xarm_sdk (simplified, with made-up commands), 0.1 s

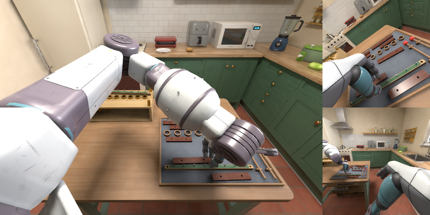R 402 -552 1152, -8 55 -83, 92 36 15, 119, tips 21 -13 152, 30 130 154, 6 130 155. L 559 89 885, -8 -6 -100, -76 -65 10, 22, tips 21 -37 154, 34 -79 155, 9 -79 154. Base. Head 40 38. Camera 213 55 1370, 60 51 -61, 65 -76 0
right.set_servo_cartesian([401.7, -551.8, 1152.1, 169.6, -32.3, 116.7])
right.set_gripper_position(850)
right.move_thumb(21.3, -13.5, 151.9)
right.move_index(29.9, 129.6, 153.6)
right.move_middle(5.8, 130.3, 154.5)
left.set_servo_cartesian([559.3, 88.9, 884.8, 174.3, 0.5, -49.5])
left.set_gripper_position(154)
left.move_thumb(20.8, -37.1, 153.5)
left.move_index(33.7, -79.0, 154.9)
left.move_middle(8.9, -79.1, 154.2)
base.move(0.0, 0.0, 0.0)
head.move(40.4, 37.9)

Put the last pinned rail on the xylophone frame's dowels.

right.set_servo_cartesian([401.1, -551.1, 1152.1, 169.6, -32.4, 116.7])
right.move_thumb(21.3, -13.4, 152.0)
right.move_index(30.0, 129.5, 153.6)
right.move_middle(5.7, 130.2, 154.5)
left.set_servo_cartesian([557.9, 87.7, 875.0, 174.0, -0.1, -49.5])
left.set_gripper_position(151)
left.move_thumb(21.0, -37.1, 153.6)
left.move_middle(8.9, -78.7, 154.1)
base.move(0.1, 0.0, 0.0)
